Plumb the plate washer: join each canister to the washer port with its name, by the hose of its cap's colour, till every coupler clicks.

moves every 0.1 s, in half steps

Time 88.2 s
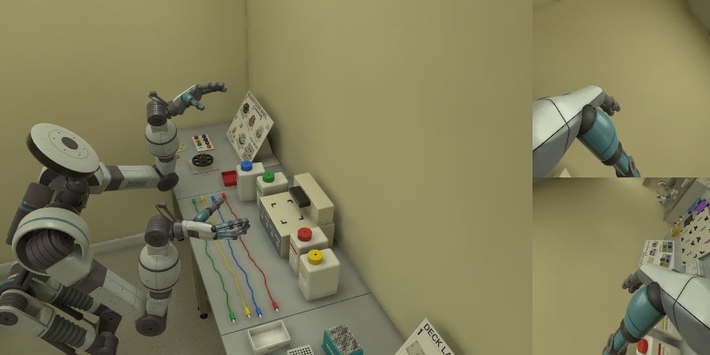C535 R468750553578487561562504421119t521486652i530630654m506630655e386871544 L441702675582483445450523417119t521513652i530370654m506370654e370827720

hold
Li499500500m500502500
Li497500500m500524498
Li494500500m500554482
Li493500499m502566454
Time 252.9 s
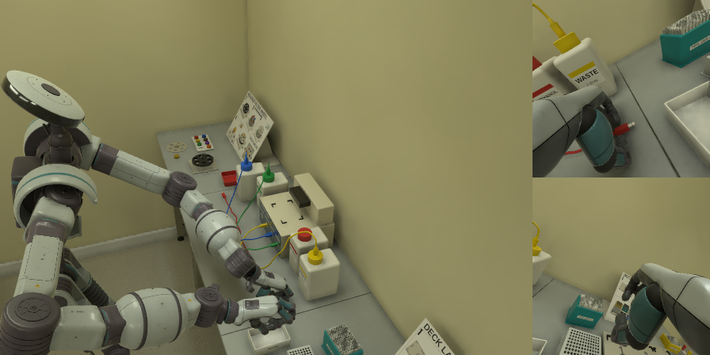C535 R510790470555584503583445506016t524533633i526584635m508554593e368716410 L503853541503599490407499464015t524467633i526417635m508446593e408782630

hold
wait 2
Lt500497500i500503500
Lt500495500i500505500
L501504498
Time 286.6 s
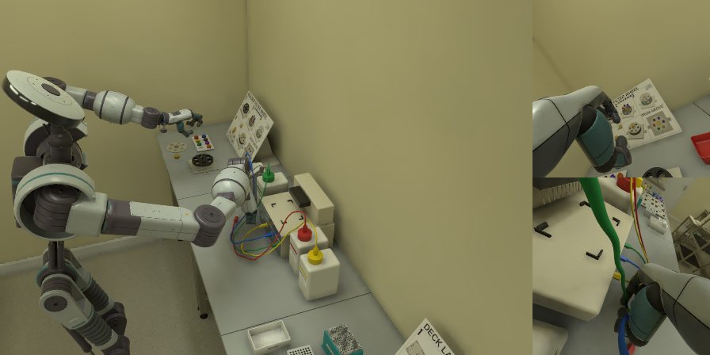C535 R479837654501597524520523405000t524545633i527573635m509555593e444770560 L406792772545584531431555453016t524467633i526416635m509446593e254723735

R486488498t501493500i500504500
R486490498t501496500i500501500
R486490498t500495500i499504500
R484490497t499500500i500501500
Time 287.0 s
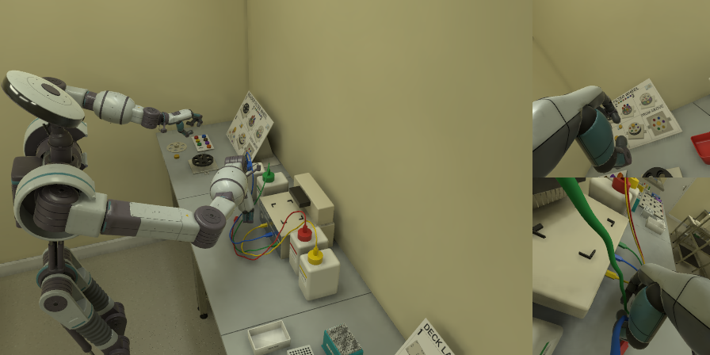C535 R476835654502597524520523405005t525539633i527575635m509555593e444770558 L406792772545584531431555453016t524467633i526416635m509446593e254723735

R486490498t499497500i499504500
R486492498t500500499i500501500
R485492500t500497500i499504500
R486492498t501499500i500501500
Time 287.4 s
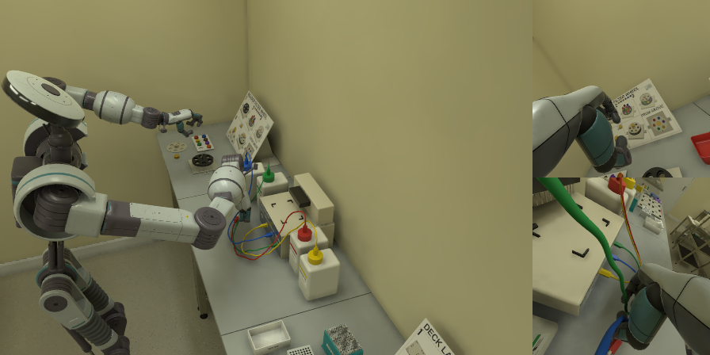C535 R473833653501597523520523405009t524538633i526579635m509555593e444771557 L406792772545584531431555453016t524467633i526416635m509446593e254723735

R486490498t500496501i499504500e507488494
R484490497t500499500i500501500e509480495
R486490498t500496500i500504500e509478495
R485492500t500499500i500501500e508482497
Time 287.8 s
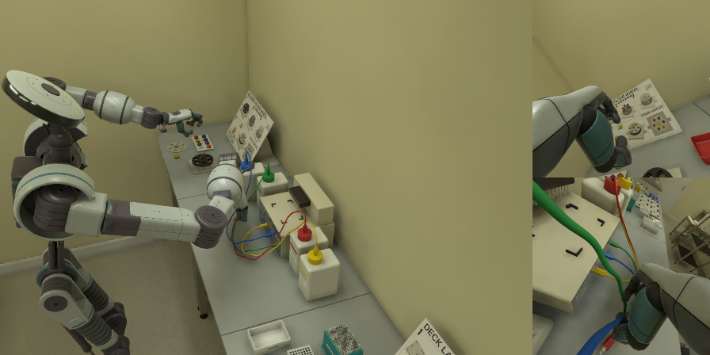C535 R469831653502597524520523405013t524535633i526582635m509555593e446768556 L406792772546584531431555453016t524467633i526416635m509446593e254723735

R485492500t500496500i499504500e508482497
R486492498t500499500i500501500e509482495
R486488498t500495500i499504500e506486496
R485492495t500499500i500501500e504494497
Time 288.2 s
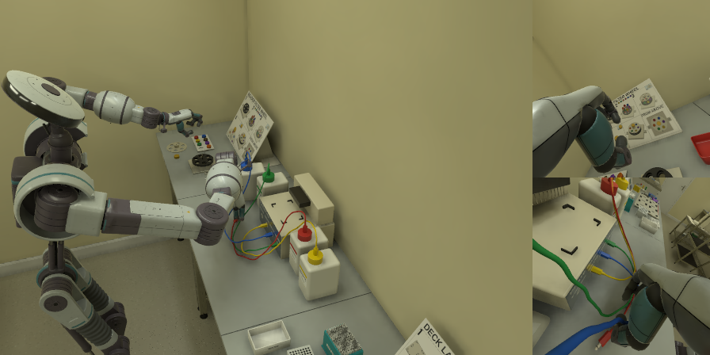C535 R466829653502597524520523405018t524532633i525585636m509555593e447764556 L406792772545584531431555453016t524467633i526416635m509446593e254723735

R484492497t500496500i499504500e504492497
R486492498t500499500i500501500e505486498
R486492498t500495500i499504500
R486490498t500492503i499507502
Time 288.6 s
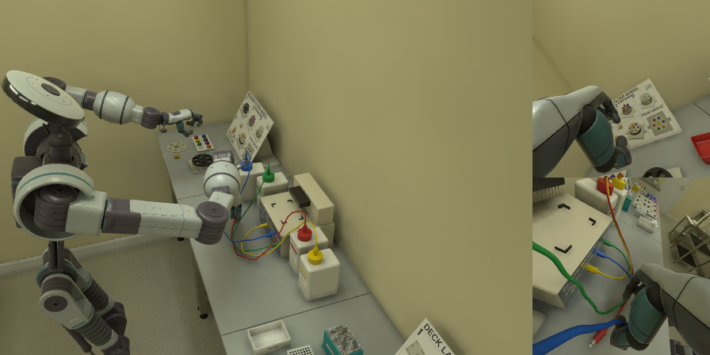C535 R463828652502597524520523405023t524528633i525588636m509555593e448763555 L406792772545584531431555453016t524467633i526416635m509446593e254723735

R485476495t496488510i498509508
R487460494t496487515i497510513e502504492
R492458494500498500500t498491514i498507515e503498493
R493480497499498502500t502494509i499504509e502496496
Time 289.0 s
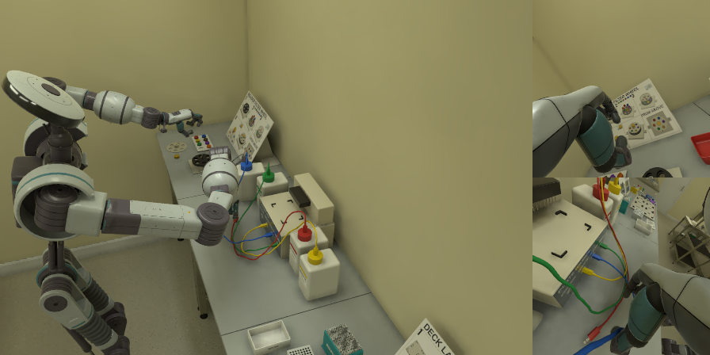C535 R460821651501597524520523405045t520513648i521601650m509555593e449763553 L406792772545584531431555453016t524467633i526416635m509446593e254723735

Ri500505505
hold
Rt501500501
Rt500499501
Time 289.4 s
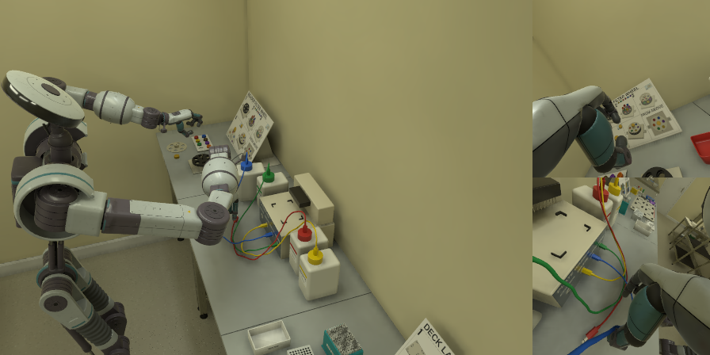C535 R460821651501597523521523405049t523511653i521606655m509555593e449762553 L406792772545584531431555453016t524467633i526416635m509446593e254723735

Rt499499501
R500498500t498499500
hold
R500498500
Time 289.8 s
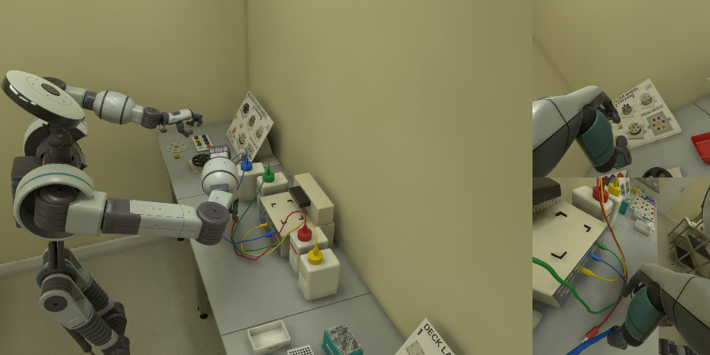C535 R460820651501597523521523405051t521509653i521607655m509555593e449762554 L406792772545584531431555453016t524467633i526416635m509446593e254723735

hold
hold
R501486507497490496500t500503499i500497499e505478509
R502472514493482492500t500504500i500498500e509458519
R502458523491474487500t501514500i501487500m500500497e511438529
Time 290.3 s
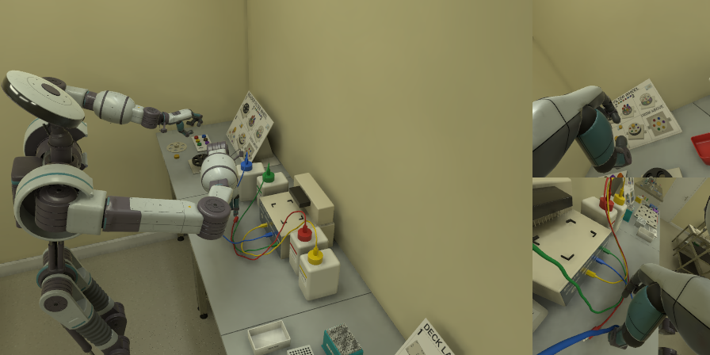C535 R461816652503598520529519406046t521513653i522604654m509555593e450758555 L406792771545584531431555453016t524467633i526416635m509446593e254723735

R500458524489468486500t500498500i500502500m500499500e511422534
R501456522487466485500t500495500m500500501e511400534
R500460515487466485500e507392532
R499472506487466485500e505418522
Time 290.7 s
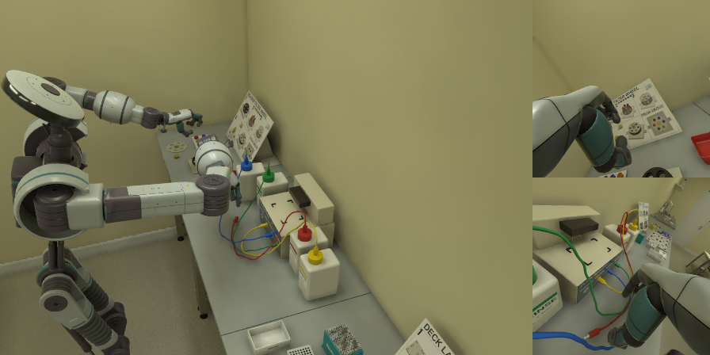C535 R461808656510599513553506415049t522511653i521606654m509554593e452739562 L406792772545584531431555453016t524467633i526416635m509446593e254723735

R497480501487466485500e504446511
R495486496487466485500e502464505
R496486494487466485500i500499500e502464501
R495488491487466485500e501464498
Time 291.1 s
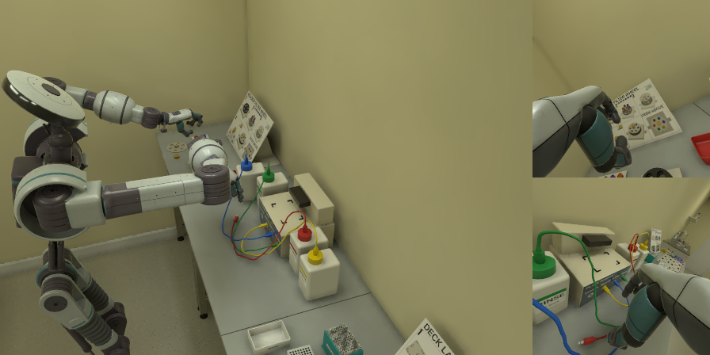C535 R460805655518598506572491431050t521510653i521606654m509555593e452729564 L406792772545584531431555453016t524467633i526416635m509446593e254723735

R493492490487466485500t500501500e502466496
R495488491488466483500
R495488491487466485500i500499500
R494490493487466485500
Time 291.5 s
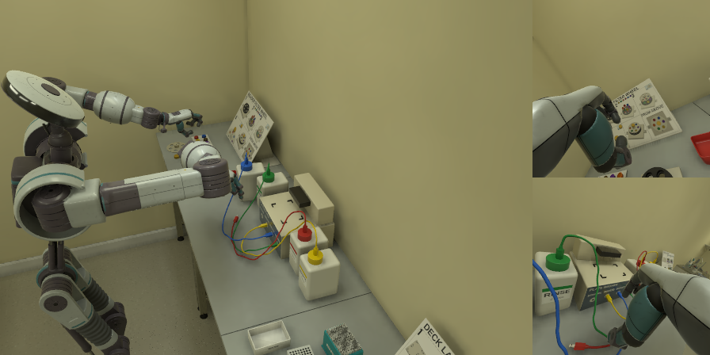C535 R460802653528596503585477453049t521511653i522605654m509555593e453722563 L406792772545584531431555453016t524467633i526416635m509446593e254723735

R495490491489468486500
R495492491490472489500e500466496
R496494494493478490500e499470497
R498496499496488494500
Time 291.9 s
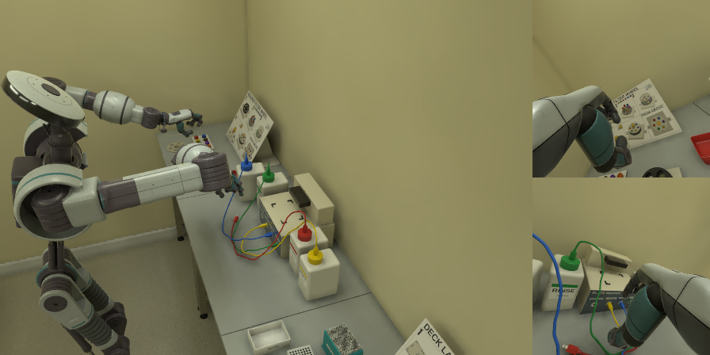C535 R459801652536593502590467471049t521511653i522605654m509555593e453715562 L406792772545584531431555453016t524467633i526416635m509446593e254723735

hold
hold
hold
hold
hold
